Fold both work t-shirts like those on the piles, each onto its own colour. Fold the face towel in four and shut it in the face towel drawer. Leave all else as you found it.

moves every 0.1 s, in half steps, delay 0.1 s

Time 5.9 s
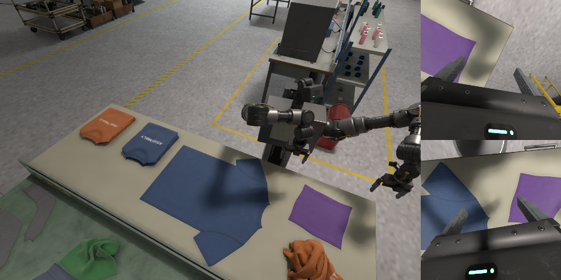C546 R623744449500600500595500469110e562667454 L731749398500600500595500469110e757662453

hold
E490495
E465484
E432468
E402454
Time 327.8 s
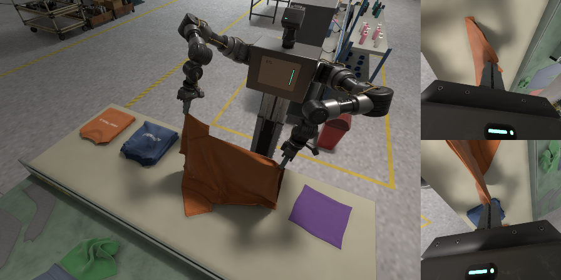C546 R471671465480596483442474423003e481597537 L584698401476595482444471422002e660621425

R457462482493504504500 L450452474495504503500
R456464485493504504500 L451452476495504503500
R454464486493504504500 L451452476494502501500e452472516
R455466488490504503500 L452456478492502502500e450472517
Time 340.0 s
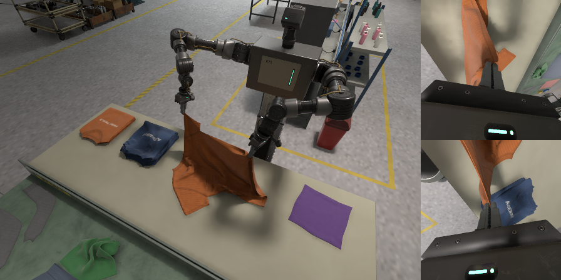C546 R463719522487598483436479426003e457633589 L556715431471595488439472426002e634630428

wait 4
R503500501 L502500499
R509504500 L511504499
R519510497 L524510499
R529516496503498501500e496510480 L540516499500498500500
R539520493 L552522500501498497500
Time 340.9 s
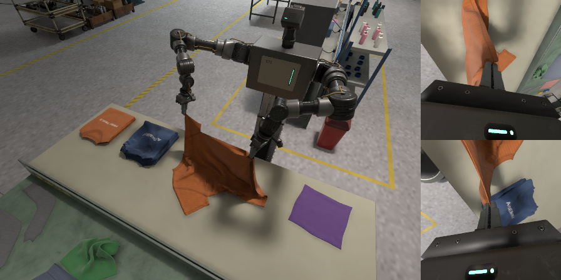C546 R466721522487598483436479426003e457634587 L561717431471595488439472426002e638632427

R544522493503496501500 L555526500501498497500
R544522493 L554528503503496496500
R541522496503496501500 L552530504
R540522499 L553532506
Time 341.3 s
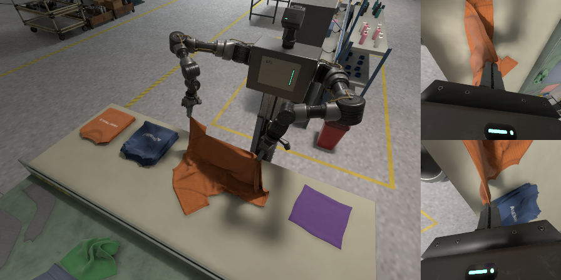C546 R474726521487598485438480424003e457635580 L571722431473596488440474424002e646635424

R539522497503496501500 L552532509502498499500
R541522496 L550532510504496498500
R539522497503498501500 L550532510503496496500
R535522497504498503500 L549532510501496497500
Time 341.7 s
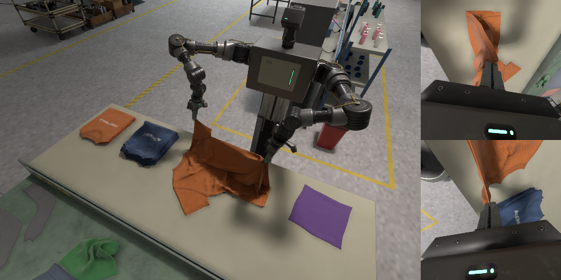C546 R483731520486598486440481422003e457636571 L583729433475596489441476423002e653640422

R534524500504496503500 L550534512501496497500e534514496
R535524502504496500500e507504449 L550536514502496499500
R535522502504496500500 L549536515502496499500
R535520502 L547536516501496497500
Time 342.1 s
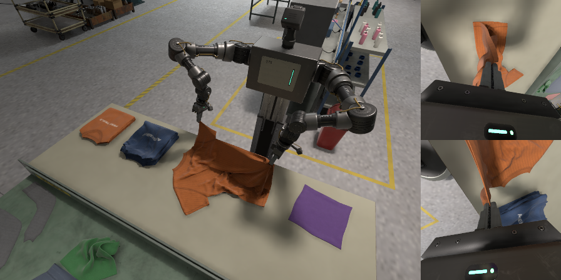C546 R490736520486598489442483420003e458637560 L592737436476596489443477421002e660643422

R535520502503496501500 L546538519501496497500
R533520503504496500500 L543536518501496497500
R529520503504496500500 L544538520502496499500
R528520506504498500500 L544538520502496499500
